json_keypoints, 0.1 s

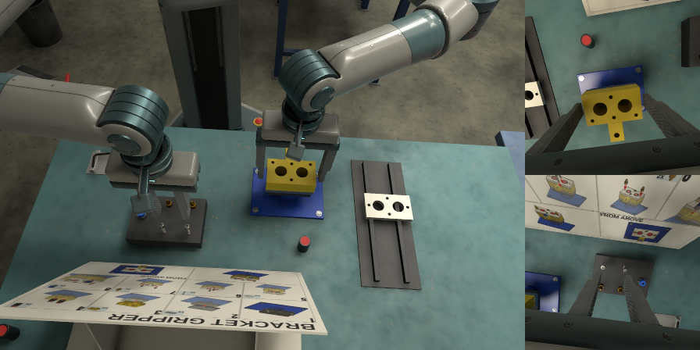R 616 -197 119, 0 0 -100, -34 -94 0, 42. L 586 50 92, 0 0 -100, -34 -94 0, 112. Base. Camera 946 -146 756, -48 18 -86, 29 95 3
{"right": {"points": [615.5, -197.5, 238.8, 626.4, -167.8, 118.9, 604.9, -226.3, 118.6]}, "left": {"points": [585.7, 50.2, 212.2, 563.5, -12.1, 92.2, 608.7, 112.4, 92.3]}, "base": [0.0, 0.0, 0.000]}

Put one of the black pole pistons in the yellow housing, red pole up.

{"right": {"points": [618.3, -190.7, 237.7, 629.1, -161.0, 117.8, 607.6, -219.5, 117.5]}, "left": {"points": [587.8, 57.0, 240.2, 565.6, -5.5, 120.3, 610.8, 119.0, 120.2]}, "base": [0.1, 0.0, 0.000]}
